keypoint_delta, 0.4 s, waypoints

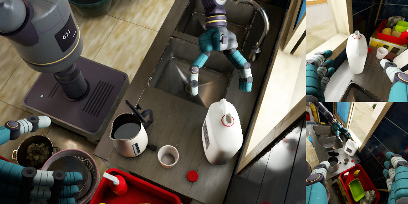R -252 658 187, 80 54 26, 49 -35 -80, 202, tips 0 -119 232, 37 116 235, 0 116 235, -37 116 235. L 241 1036 564, 7 52 -85, -100 0 -8, 175, tips 0 103 232, 37 -101 235, 0 -101 235, -37 -101 235. Camera 2148, -2 90 43, 100 3 0

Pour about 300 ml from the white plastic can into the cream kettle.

R500500500500500499500499499m500500500r500500500 L500510485522500501479500498t500489500i500509500m500509500r500509500
